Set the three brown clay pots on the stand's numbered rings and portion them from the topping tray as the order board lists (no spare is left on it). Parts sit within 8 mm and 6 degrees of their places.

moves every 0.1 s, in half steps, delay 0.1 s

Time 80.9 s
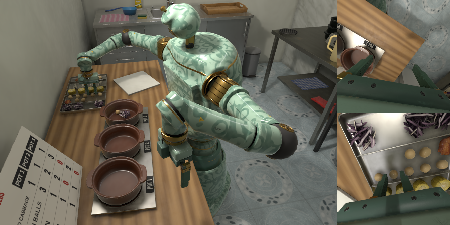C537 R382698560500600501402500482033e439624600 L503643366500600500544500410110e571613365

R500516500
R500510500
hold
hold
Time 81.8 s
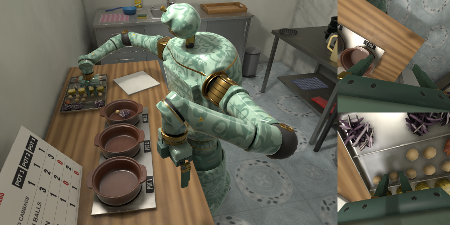C537 R382701560500600501402500482029e438625600 L503643366500600500544499410110e571613365

hold
R500498500500500500497
hold
R500498500500500500497
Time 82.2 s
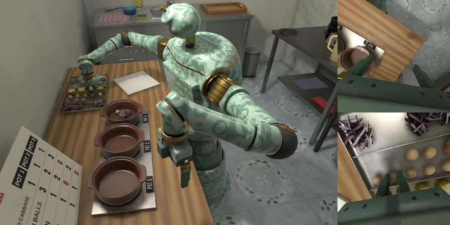C537 R382701560500600501401500483023e438625600 L503643366500600500544499410110e571613365

hold
hold
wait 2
R501492502
R501480502
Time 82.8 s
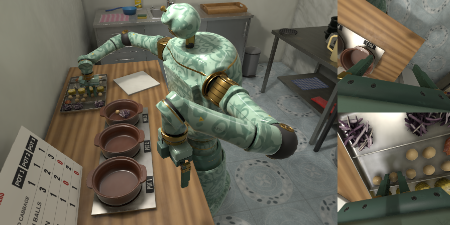C537 R382701560500600501401500483022e438625600 L503643366500600500544499410110e571613365

R500464500e502482504
R502448499
R506430495
R511418487
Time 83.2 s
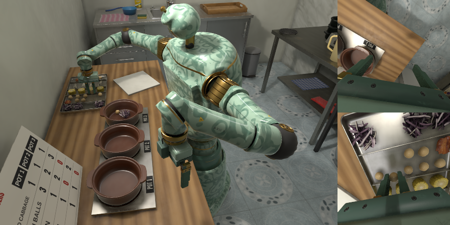C537 R382693560500600501401500483022e439622601 L503643366500600500545499410110e571613365

R529424465502502499500
R546440442502504499500
R555458428500504500500
R558476422499504498500
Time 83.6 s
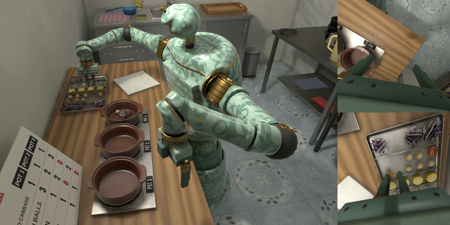C537 R389676550499600501401500485022e440617601 L503643366500600500545499410110e571613365

R562490420499504498500
R565498421499504498500
R565502421499504498500
R565504418500504500500e470490457
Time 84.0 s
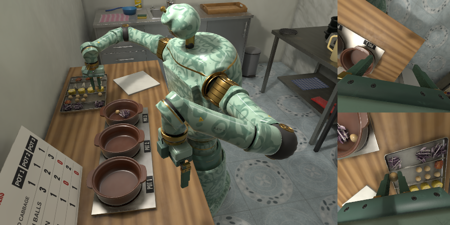C537 R401674535500600501401500487022e437617597 L503643366500600500545499410110e571613365

R564502416500504500500
R566500415499504498500
R567500417499504498500
R564500419499504498500
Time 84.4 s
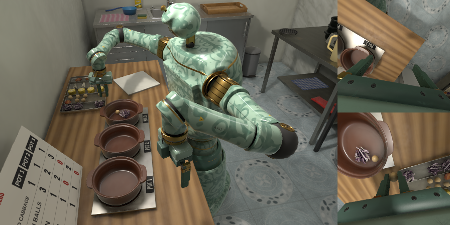C537 R415674517500600502400500491022e429615587 L503643366500600500545499410110e571613365

R562500420499506498500
R565500421
R565510423497504499500
R561524427497504499500
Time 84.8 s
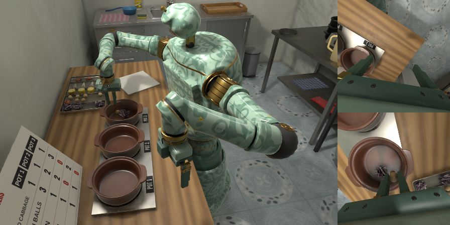C537 R428674499500600502400500494022e423615570 L503643366500600500544499410110e571613365

R545548444
R527566465500502500500
R514566484
R506556495
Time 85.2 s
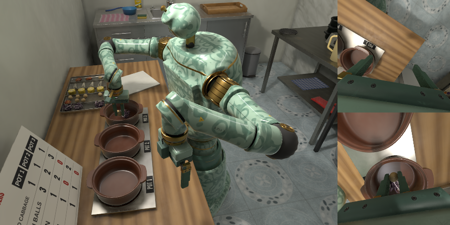C537 R438684486500600502400500497022e420622555 L503643366500600500544499410110e571613365

R502544499497500499500
R500532500
R499522503
R501514502
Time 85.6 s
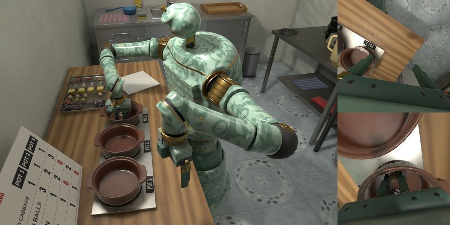C537 R439694486501600501400501497022e420628554 L503643366500600500544499410110e571613365

R500508500
hold
hold
hold
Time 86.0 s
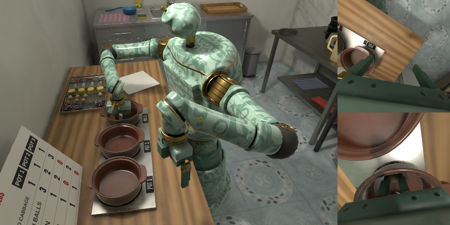C537 R439696486501600501400501497022e420629554 L503643366500600500545500410110e571613365

R500500500
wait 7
R500500500500500500511
hold
hold
hold
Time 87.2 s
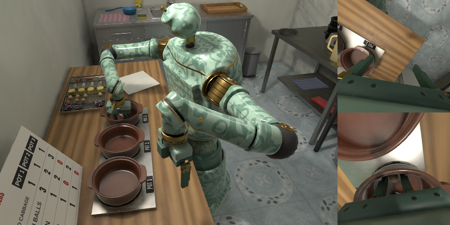C537 R439696486501600501400501497033e420629554 L503643366500600500544500410110e571613365

R501498502
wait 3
R503490501
R503480501
R503466501
